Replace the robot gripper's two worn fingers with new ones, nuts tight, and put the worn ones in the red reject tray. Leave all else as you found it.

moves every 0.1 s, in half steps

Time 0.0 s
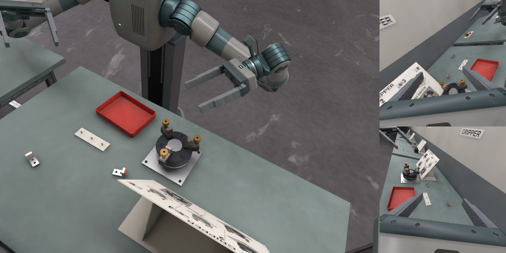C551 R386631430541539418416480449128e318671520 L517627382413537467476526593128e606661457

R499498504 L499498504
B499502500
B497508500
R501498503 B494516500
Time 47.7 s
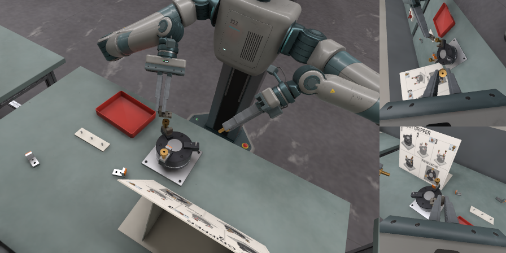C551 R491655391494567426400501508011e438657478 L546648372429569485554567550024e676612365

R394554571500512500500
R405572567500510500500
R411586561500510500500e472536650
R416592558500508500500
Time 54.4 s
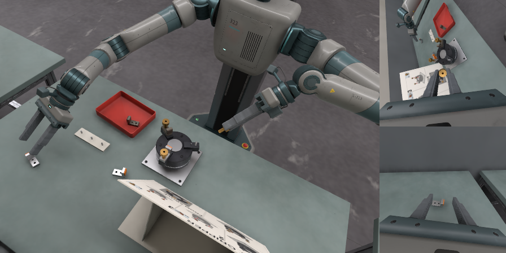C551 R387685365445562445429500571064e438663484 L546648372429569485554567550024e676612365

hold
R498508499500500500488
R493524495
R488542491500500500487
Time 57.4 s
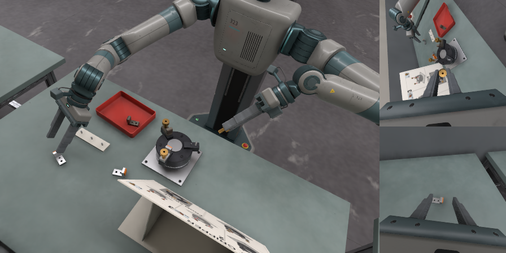C551 R407685369453579460434500575064e440661477 L546648372429569485554567550024e676612365

hold
hold
R501498503
R499508502500500500488
R494526498
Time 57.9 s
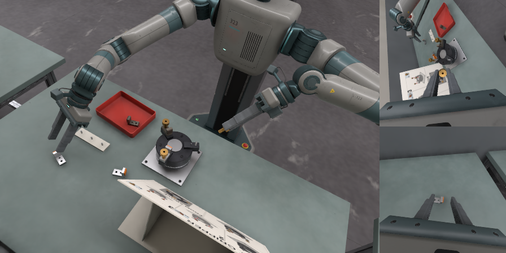C551 R408685369454579460434500575052e441661476 L546648372429569485554567550024e676612365

R491544495498500499488
R489554489
R488552491498500499494
R489544494
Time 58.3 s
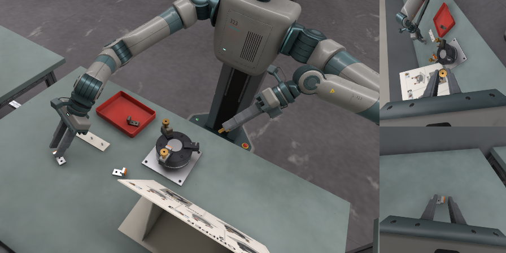C551 R406694367454579460434500575034e442664476 L546648372429569485554567550024e676612365

R493528497
R496514499
hold
hold
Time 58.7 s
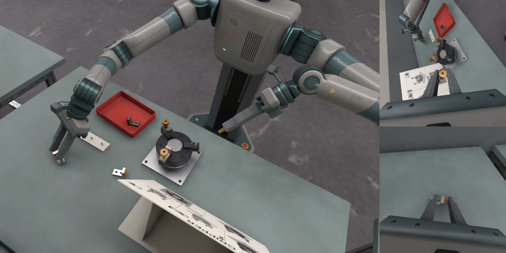C551 R405697367454579459434501575034e443665476 L546648372429569485554567550024e676612365

R501500503500500500466
hold
R501498503
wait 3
R501480503
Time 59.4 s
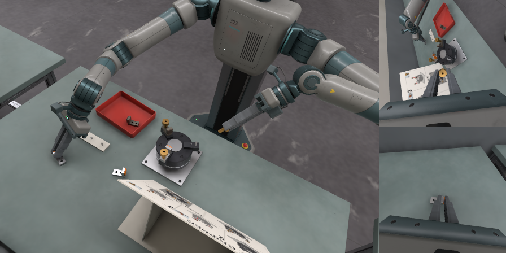C551 R405697367454579459434500575011e443665476 L546648372429569485554567550024e676612365

R501462503
R507440503500498500500
R520428503500496500500
R552422504503490499500
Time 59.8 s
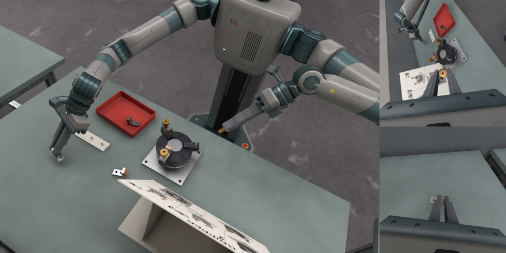C551 R406690367454579459434500575011e442662476 L546648372429569485554567550024e676612365

R583422506503482497500
R612428508505476498500
R631434510506472496500
R640440510506470496500
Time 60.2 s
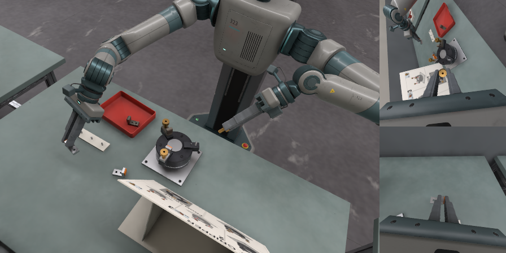C551 R422678368460580456426500567011e441659475 L546648372429569485554567550024e676612365

R643440511506468496500e495466485
R643442511503468497500e494458483
R643442511503468497500e498460478
R643442511503466497500e499452474
